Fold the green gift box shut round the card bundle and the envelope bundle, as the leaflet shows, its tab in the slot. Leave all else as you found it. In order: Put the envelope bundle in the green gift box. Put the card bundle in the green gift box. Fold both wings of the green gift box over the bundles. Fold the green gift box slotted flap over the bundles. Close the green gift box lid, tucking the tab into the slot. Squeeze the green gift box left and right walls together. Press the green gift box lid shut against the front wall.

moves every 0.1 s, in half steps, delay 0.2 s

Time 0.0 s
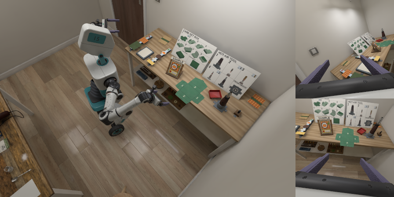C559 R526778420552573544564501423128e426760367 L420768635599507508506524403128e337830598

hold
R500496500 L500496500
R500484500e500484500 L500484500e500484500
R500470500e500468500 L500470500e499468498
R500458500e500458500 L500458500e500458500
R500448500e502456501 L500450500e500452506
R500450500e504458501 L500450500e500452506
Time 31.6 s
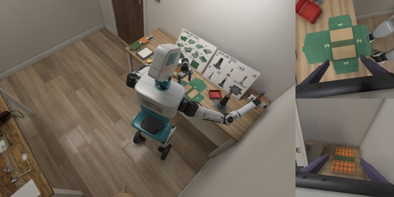C559 R749824445559564549564500423128e643781377 L587831493513598486425500434128e504782502

L481492522516500512500
L491496511508500508500
hold
L500500500
hold
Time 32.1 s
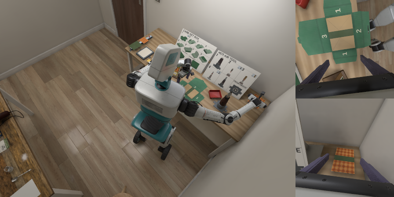C559 R749824445559564549564500423128e643781377 L582829498499600500425500434128e509775503

R500502500 L500504500
R505518503 L501520498
R512536507 L501538498498500499500
R513548511502500501500 L501544498
R511550509 L499540498
R508542506 L501530498
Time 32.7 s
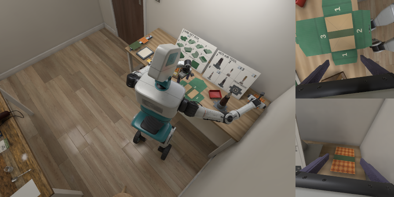C559 R751828445559564549564500423128e643781380 L582833498500600500425500434128e508777502

R505530503 L500524500
R500516500 L500514500
R500506500
hold
hold
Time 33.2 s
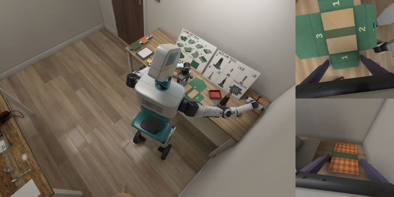C559 R752838447558564550564501423128e643781390 L582841498500600500425500434128e508780501

hold
R500500500500498500494 L500502500500500500494
hold
R500500500500500500500
R500500500500500500494 L500502500500500500494
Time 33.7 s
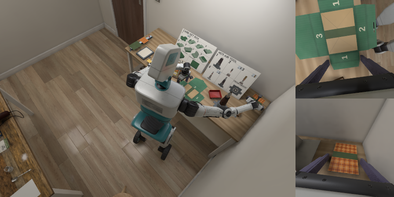C559 R752838447558564550564501424126e643780390 L582841498500600500425500434127e507781501

hold
R500500500500500500494 L500502500500500500494
hold
R500502500500500500494
hold
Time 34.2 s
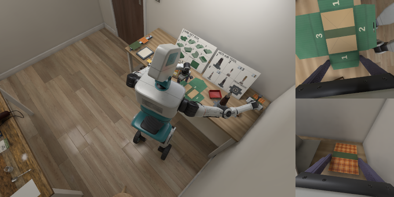C559 R752838447558564550564501424110e643780390 L582841498500600500425500434121e508780501

R500500500500500500494
hold
hold
R500496500
R499474498
R497450497
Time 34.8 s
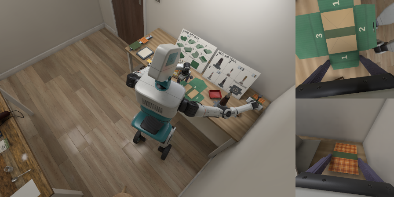C559 R752838447558564550564501424107e643781390 L582841498500600500425500434121e508780501

R495442495
R495448497500500500500
R498470499
R498492501
R500498500
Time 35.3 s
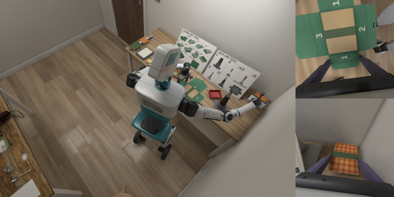C559 R751827446559564549564500423107e644780381 L582841498500600500425500434121e508780501

hold
R499494498 L498502499
R488472493500498500500 L481500493
R475446484500496500500 L463500488500498500500
R462424477500494500500e497486430 L454500486e460522511
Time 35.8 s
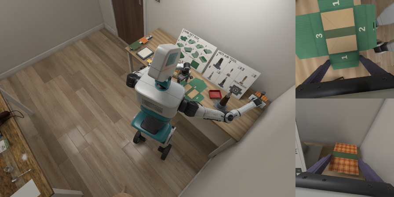C559 R751825445559564549564500423107e644780380 L582841498500600500425500434121e507780501

R458412477502492499500 L454500484500498500500
R456408475502492501500 L456500483498498501500
R455406473501492502500 L463500486500498500500
R453404474501492502500 L477498492
R453406474500492500500e492438442 L493500498
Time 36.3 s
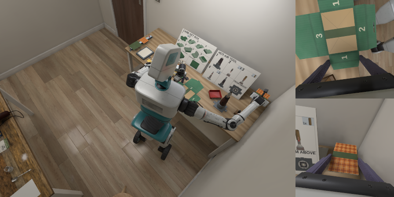C559 R741805440557564552568500427107e643774361 L571841494501600500426500433121e497785504

R452412478500492500500e490460457 L500504500498500501500
R451416481501490502500e492492477 L502506499
R442420485501486502500 L500506500
R428424489500484500500
R415436495500480500500
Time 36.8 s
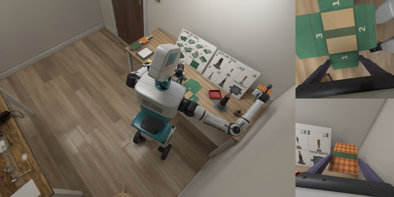C559 R728780433552564556573500432107e641763348 L568841493500600500426500432121e495786505

R405448504500476500500
R400464514501472502500
R394476522501470502500
R391488527501468502500
R390496529500466500500
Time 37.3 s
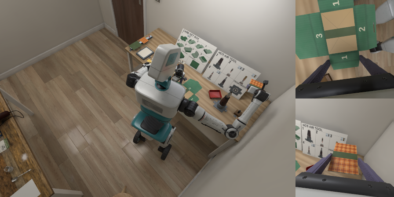C559 R704763433540564566585500448107e639770347 L568841493501600500426500432121e495786505

R390500529500466500500
R390500529501466502500
R390500531501466502500
R388502532501466502500
R390510529501466502500
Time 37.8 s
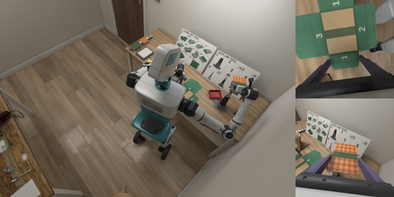C559 R674762441519564575597499476107e637777348 L568841493501600500426500432121e495786505

R392520529501464502500
R396534528501464502500
R403548525501464502500
R413564523501466502500
R422574520502468501500
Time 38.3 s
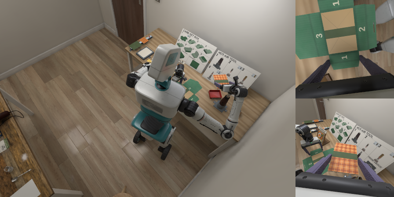C559 R643767448494564576600499508107e636781350 L568841493501600500426500432121e495786505

R432582517501470502500
R440588515500472500500
R446592513500474500500
R448594513500474500500
R448594513500474500500
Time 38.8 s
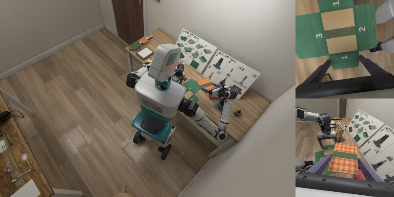C559 R624785453473564572594500535107e628795351 L568841493501600500426500432121e495786505

R448592513500476500500
R444588516500476500500
R441584525500478500500
R438572538500484500500
R433556550500488500500
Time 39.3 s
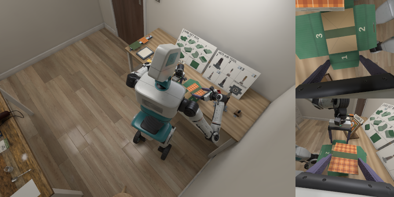C559 R607814458454564562581500559107e619804351 L568841493501600500426500432121e495786505

R439540550499492498500
R454528542
R474516524500500500500
R490504509501500502500
hold
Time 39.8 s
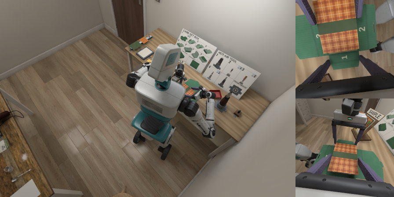C559 R590829469449564557574499568107e616811361 L568841493501600500426500432121e495786505

hold
R503516495e490504494 L500504500
R504532491e484506488 L500500500
R502532493500500500500e487504491
R501522498498500499521 L500500500500500500514
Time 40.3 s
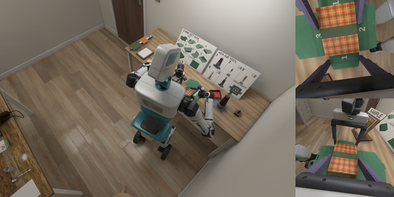C559 R589831470448564557574500568107e615812361 L568841493501600500426500432121e495786505

R502512499
R500504500500500500500
hold
R500500500
hold
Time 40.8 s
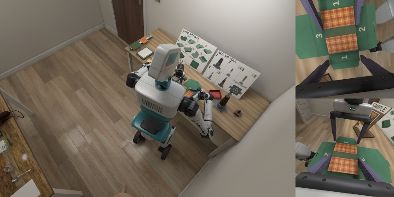C559 R590836469448564556573500568107e613813360 L568841493500600500426500432128e495786505

hold
hold
R503476497500500500460 L500468500e502470514
R507454490500500500460 L496442501498500499460e497446528
R518460462497500497460 L484456502488500489460e460472528
R531480433494500493500 L471484502478500479460
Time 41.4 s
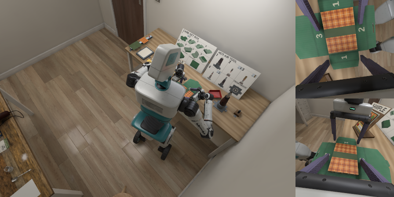C559 R590836469448564556573501568128e614812360 L568840492500600499426500432128e495784506

R535500417491500490460 L465498502473500477500
R535516411487500489460e493468431 L465504502471500477460
R537524411487498489460 L465508502472500475460
R536526413487498491460 L466508503472500475460
R529522425489500491465 L466506503473500477460
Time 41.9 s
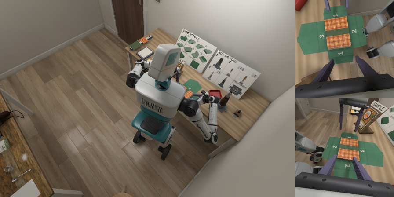C559 R598830451453572552574499567054e616804346 L561833493518596481427500432088e476784511

R522516444492500492500 L466506503473500477460
R512510470 L470506502478500479460
L478504502483500484460
L490502501490500493460
R502500499 L496502501498500499471
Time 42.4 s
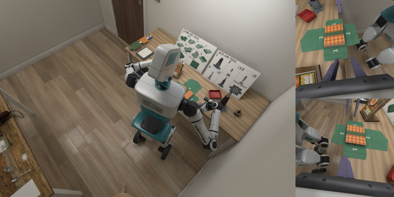C559 R605834434459578546574499568000e610798333 L551834494539582458427500432048e452791507

hold
L500500500
hold
hold
hold
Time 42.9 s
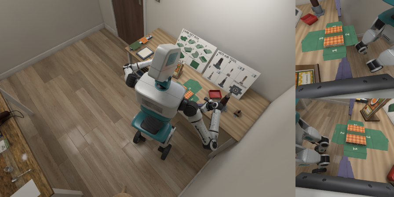C559 R605834434458579546574500568000e610798333 L550834494542579455427500432000e450791505

R496518499 L496518495498500501500
R493536496498500501500 L496536493
R493542498 L496544495
R496542501 L501540496
R493532506 L506530492
R491518511 L511518488
